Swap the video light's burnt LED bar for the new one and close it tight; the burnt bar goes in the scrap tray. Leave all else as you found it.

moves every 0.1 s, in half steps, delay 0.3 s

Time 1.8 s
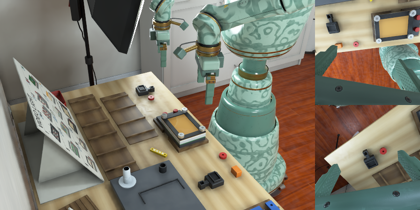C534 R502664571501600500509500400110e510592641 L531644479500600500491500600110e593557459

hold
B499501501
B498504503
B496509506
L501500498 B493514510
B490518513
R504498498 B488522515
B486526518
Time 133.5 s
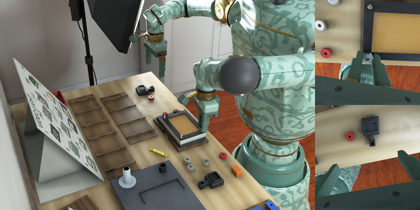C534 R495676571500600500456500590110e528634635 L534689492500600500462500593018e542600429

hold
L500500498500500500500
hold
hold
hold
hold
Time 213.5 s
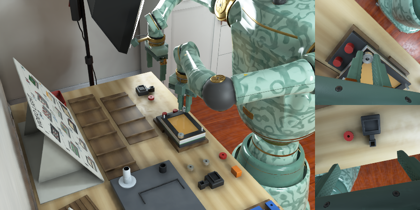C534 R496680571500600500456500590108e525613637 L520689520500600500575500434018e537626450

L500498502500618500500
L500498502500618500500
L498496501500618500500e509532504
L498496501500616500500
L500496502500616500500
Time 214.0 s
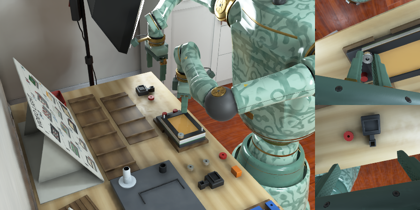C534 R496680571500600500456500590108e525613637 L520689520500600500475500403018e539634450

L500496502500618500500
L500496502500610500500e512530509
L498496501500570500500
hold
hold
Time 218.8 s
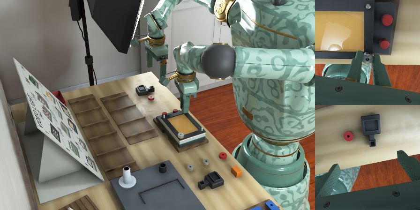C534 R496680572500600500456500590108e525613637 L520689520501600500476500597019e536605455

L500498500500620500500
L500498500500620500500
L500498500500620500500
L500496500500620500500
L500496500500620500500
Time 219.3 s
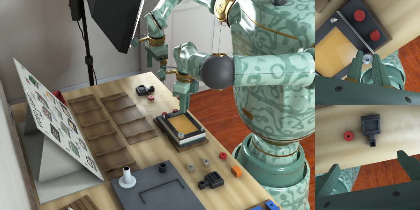C534 R496680572500600500456500590108e525613637 L520689520500600500553500585019e536611453

L500498500500620500500
L500498500500620500500e505540495
L500498500500622500500
L500498500500622500500
L500498502500620500500
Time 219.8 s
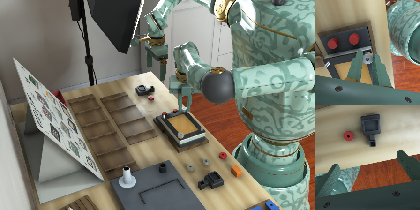C534 R496680572500600500456500590108e525613637 L520689520500600500599500490018e536621451

L500498502500620500500
L500498502500620500500
L500498502500620500500e510534502
L500498502500620500500
L500498502500620502500
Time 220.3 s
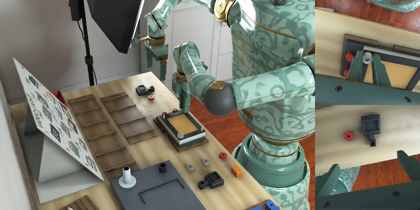C534 R496680571500600500456499590108e525613637 L520689519500600500534500406018e538630450

L500498502500620502500
L500498502500620500500e512532509
L499498504500620500500
L499498504500622502500
L499498504500594502500
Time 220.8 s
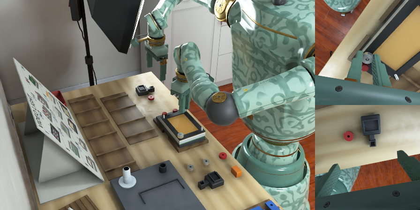C534 R496680571500600500456500590108e525613637 L520689519500600500430500428018e541638450

L499496504500546500500
hold
hold
hold
hold
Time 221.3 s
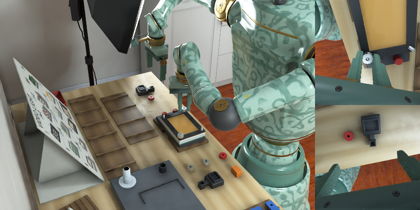C534 R496680571500600500456500590108e525613637 L520689519501600500400501497018e543644452

L500500500500500500500
hold
hold
hold
hold
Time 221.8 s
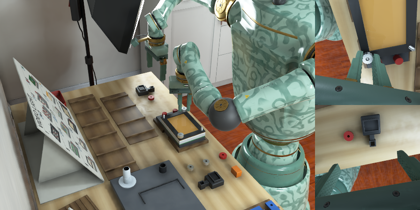C534 R496680572500600500456500590108e525613637 L520689519501600500400501497018e543644452

L500500500500500500500
hold
hold
hold
L500498500500498500515
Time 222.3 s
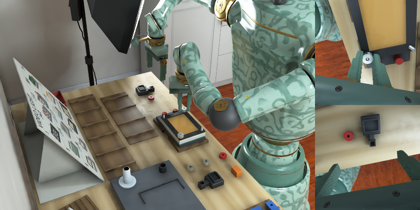C534 R496680572500600500456500590108e525613637 L520689519501600500400501498018e543644452

L500498500500498500510
hold
L502500500
L502500500500484500500
L501498502501440502500
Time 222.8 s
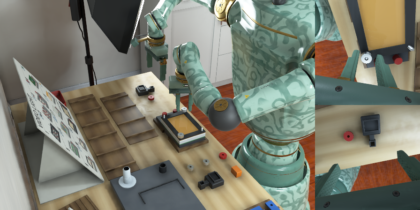C534 R496680572500600500456500590108e525613637 L520689519500600500400500498028e543644452

L500496502501398502500
L500498502500382500500
L502498500500380500500e490474498
L502498500500380500500
L502500499502380500500
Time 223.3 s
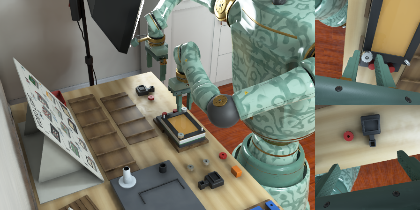C534 R496680572500600500456500590108e525613637 L520689520499600500414500448028e542641451

L500500500502380500500
L500500500500380500500
L502498500500378500500
L502498499500378500500e494472500
L502498499500380500500
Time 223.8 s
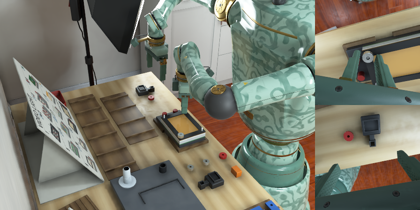C534 R496680572500600500456500590108e525613637 L520689520500600500509500400028e539633450

L500500500500380500500
L500500500500380500500
L502498500500380500500
L502498499502380500500
L500500498502380500500
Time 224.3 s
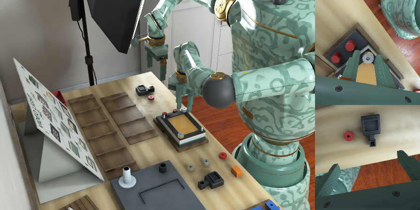C534 R496680572500600500456500590108e525613637 L520689520500600500594500465028e537624451

L500500498500380500500
L502498500500380500500e498470510
L502498500500380500500
L502500500500380500500
L500498500500380500500
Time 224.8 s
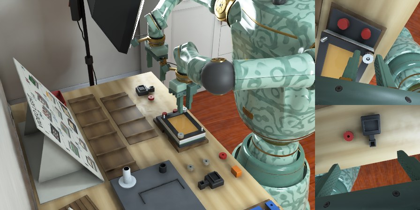C534 R496680571500600500456500590108e525613637 L520689519500600500580500561028e536614452

L500498500500394500482
L500498498500438500500
L500500498
hold
L500500500500516500500
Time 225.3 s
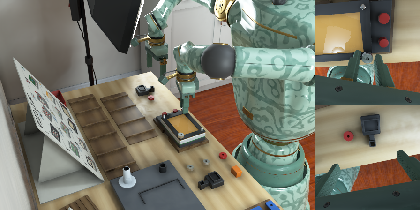C534 R496680572500600500456500590108e525613637 L520689520500600500479500598020e536605455

L500498500500560500500
L502498500500602500500
L502498500500618500500
L500498500500620500500
L500498500500620500500
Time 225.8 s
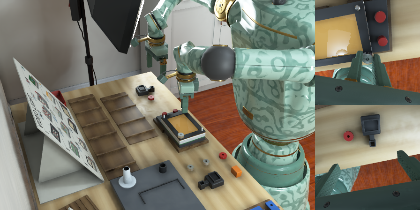C534 R496680572500600500456500590108e525613637 L520689520500600500505500600019e536606455

L500498500500620500500
L500498500500620500500
L500498500500620500500
L500498500500620500500e505540495
L500498500500620500500
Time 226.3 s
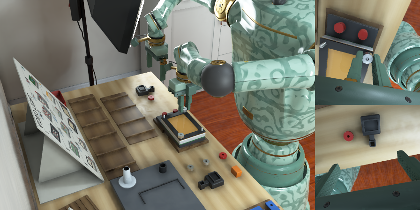C534 R496680572500600500456500590108e525613637 L520689520500600500592500540018e536616452

L500498500500620500500
L500498500498620500500
L500498502498622500500
L500498502500622500500
L500498502500620500500e508538500
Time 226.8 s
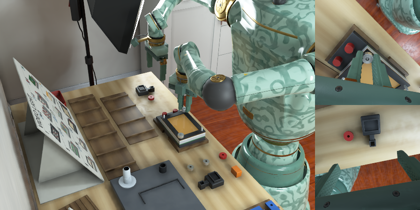C534 R496680572500600500456500590108e525613637 L520689520500600500583500444018e537626450

L500498502500620500500
L500498502500620500500
L500498502500620500500
L500498502500620500500
L500498502500620500500e513532507
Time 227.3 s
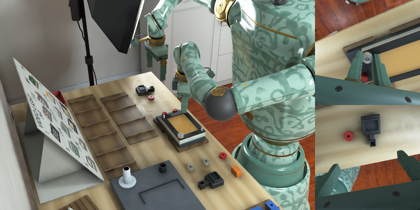C534 R496680571500600500456499590108e525613637 L520689519500600500474500403018e539634450

L499498504500620500500
L499498504500606500500
L499498504502562500500
hold
hold
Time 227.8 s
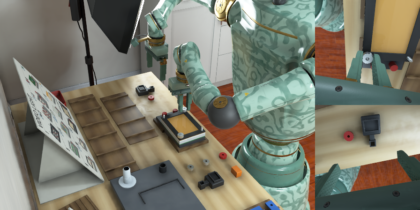C534 R496680571500600500456499590108e525613637 L520689519500600500405500470018e542642451

hold
hold
L500500500500500500500
hold
hold
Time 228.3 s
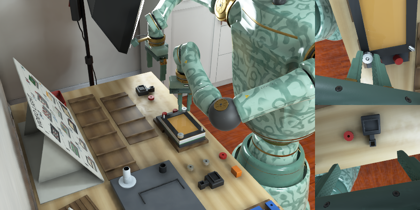C534 R496680571500600500456499590108e525613637 L520689519500600500400500497018e543644452

hold
hold
L500500500500500500500
hold
hold
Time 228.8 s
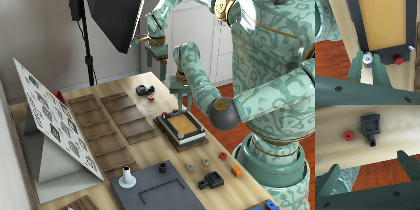C534 R496680572500600500456500590108e525613637 L520689519500600500400500497018e543644452

hold
L500498500500498500514
L500498500500498500510
L502500500
hold
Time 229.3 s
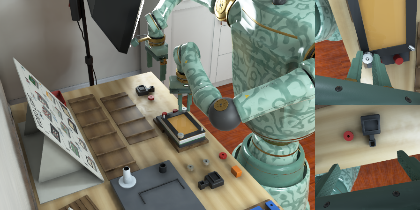C534 R496680572500600500456500590108e525613637 L520689519500600500400500498024e543644452

L502500500500486500500
L500498502502442500500
L500496502502404500500
L501498502500388500500
L502498500500386500500e490474498
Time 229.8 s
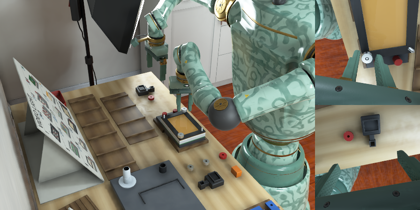C534 R496680572500600500456500590108e525613637 L520689519500600500400500494028e543644452

L500498500500386500500
L500500498500386500500
L500500500500386500500
L502498500500388500500
L502498500500388500500e494474499
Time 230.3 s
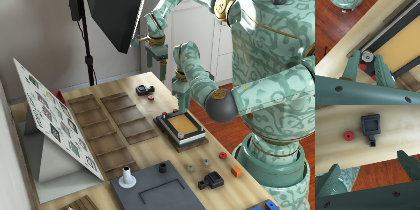C534 R496680572500600500456500590108e525613637 L520689520500600500460500409028e540636451

L502498500500386502500
L502500500500386502500
L500500500502386500500
L500500498502386500500
L502498499500386500500
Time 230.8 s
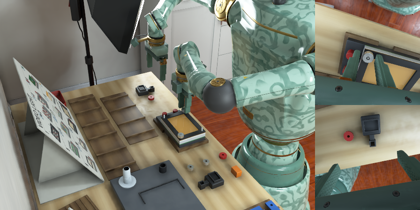C534 R496680572500600500456500590108e525613637 L520689520500600499560500420028e538628450

L502498500500388500500
L500498500500388500500e497474503
L500500498500386500500
L502500499502386500500
L502498500502386500500
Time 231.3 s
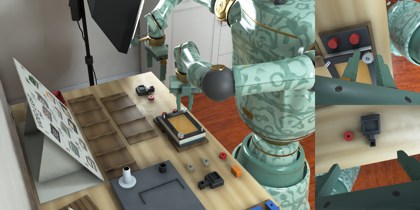C534 R496680572500600500456500590108e525613637 L520689520500600500600500502028e536619451

L502498500500386500500
L500500500500386500500
L500500500500386500500
L502498500500388500500
L502498499500388500500e502472509
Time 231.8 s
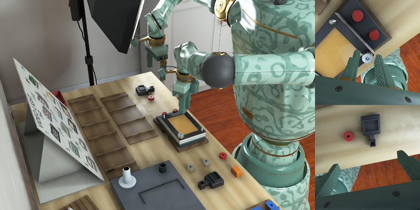C534 R496680572500600500456499590108e525613637 L520689520500600500538500593028e536611453

L500498498500386502500e501486502
L500498500501400502500
L500500500502442500500
L502500500
L502498500500498500500
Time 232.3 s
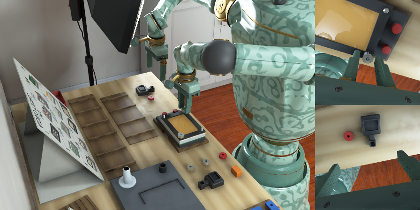C534 R496680572500600500456500590108e525613637 L520689520500600500447500585028e536603456

hold
hold
L500500500
L500500500500500500482
hold
hold
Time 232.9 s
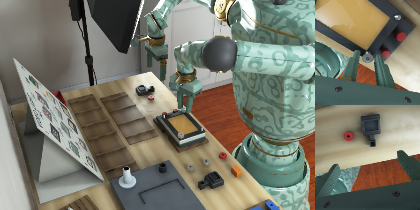C534 R496680572500600500456500590108e525613637 L520689520500600500427500568028e536601457

hold
L502500500500502500500
L502498500500534500500
L502498500500580500500
L500498500500608500500
L500498500500614498500
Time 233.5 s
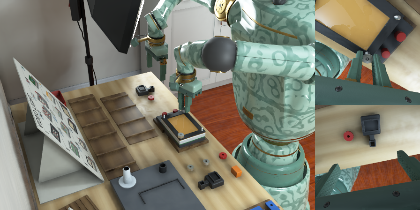C534 R496680572500600500456500590108e525613637 L520689520500600500427500568018e536601457

L500498500500614498500
L500498500500614500500
L500498500500614500500
L500498500500614500500
L500498500500616500500e502540492
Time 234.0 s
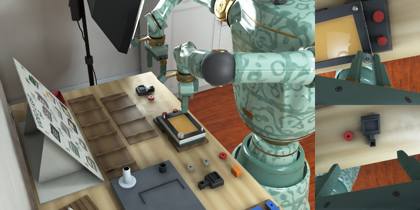C534 R496680572500600500456500590108e525613637 L520689520500600500510500600018e536610453

L500498500500616500500
L500498500500614500500
L500498500500614500500
L500498500500614500500
L500498500500614502500
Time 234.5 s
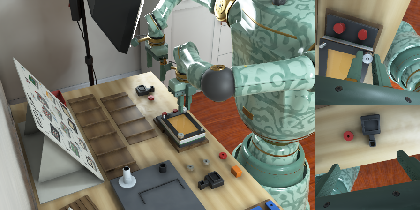C534 R496680572500600500456500590108e525613637 L520689520500600500592500540018e536620451

L500498500500604502500
L500498500500588500500e506528501
L500498502500578500500
L500498502500574502500
L500498502500574502500
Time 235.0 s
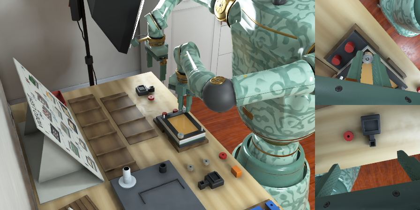C534 R496680572500600500456500590108e525613637 L520689520500600500581500442018e538627450

L498498501500576500500
L498498501500576500500
L498498501500574500500e507522504
L498498501500574502500
L500498502500576502500
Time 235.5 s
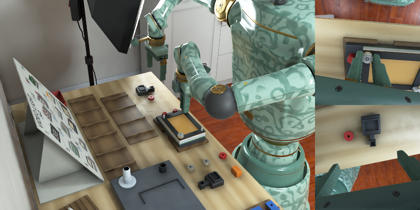C534 R496680571500600500456499590108e525613637 L520689519500600500530500405018e539633450

L500498502500562502500
L500498502500542500500
L500500500500490500500
hold
hold
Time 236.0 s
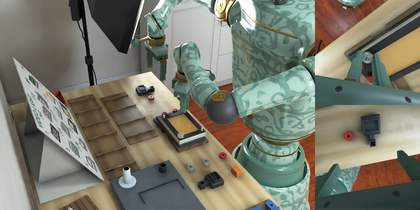C534 R496680571500600500456500590108e525613637 L520689519500600500460500408019e541638450

L500498500500498500500
hold
L500498500500498500516
hold
hold
hold
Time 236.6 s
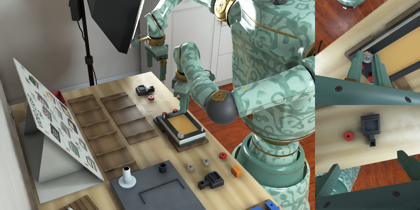C534 R496680572500600500456500590108e525613637 L520689519500600500463500407018e540638450

L502494499500496500500
L503472497500482500500
L501456488500464500500
L502462469500442500500
L502478445500424500500
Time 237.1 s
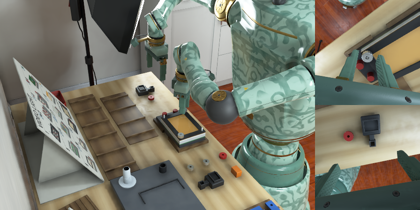C534 R496680572500600500456500590108e525613637 L520689519500600500465500406034e540637450

L504492420500416500500e511474424
L504498404500414500500e520480412
L504502398500412498500
L504504398500412498500
L504504398500412500500
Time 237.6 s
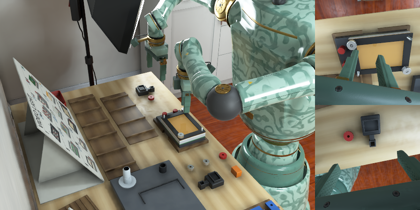C534 R496680572500600500456500590108e525613637 L521681508500600500520500402034e540627439

L504502398498412500500
L504502396499412498500
L504504402500412498500
L503506422500410500500e544488449
L502510443498412500500e531494467
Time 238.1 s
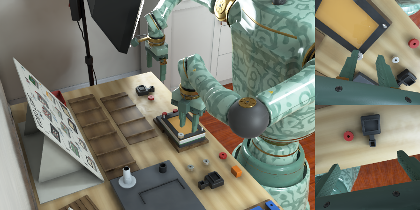C534 R496680572500600500456500590108e525613637 L521682481499600500585501448034e550621415

L500530451498424500500e527506474
L501546457500440500500
L503548472500460500500
L501538488500474500500
L500520498
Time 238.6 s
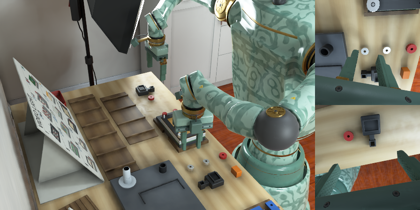C534 R496680572500600500456500590108e525613637 L522685461500600500597500525034e561618402

hold
L501498502500500500500
hold
hold
L500518500
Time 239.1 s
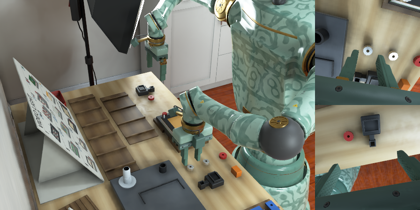C534 R496680572500600500456500590108e525613637 L522693457500600500589500545034e563622400

L502536500
L501536502
L500526500
L502514500
L502506500
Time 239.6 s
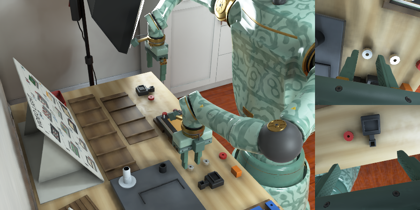C534 R496680571500600500456500590108e525613637 L522698458501600500589499545034e563625401

hold
hold
L500498500500500500476
hold
hold
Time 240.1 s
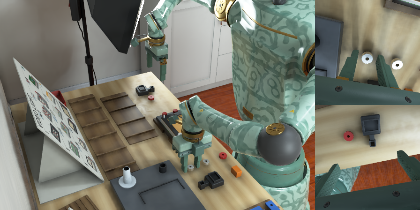C534 R496680572500600500456500590108e525613637 L522701458500600500589500545034e563628401

hold
hold
hold
L502476500500482500500
L502450500500462500500
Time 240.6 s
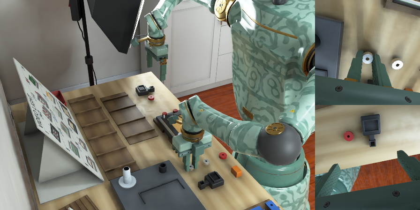C534 R496680572500600500456500590108e525613637 L522701458500600500589500545019e563628401

L500426500500448502500
L499414506500438500500
L491420527500428498500
L483434549500422498500
L475462566498416500500
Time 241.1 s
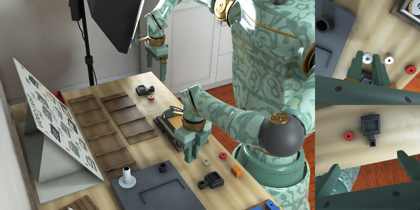C534 R496680572500600500456500590108e525613637 L522692458499600500576500565019e563620400

L472484576500412500500
L470498585501414502500
L466500591501420502500
L465500594500422502500
L465502596500422502500
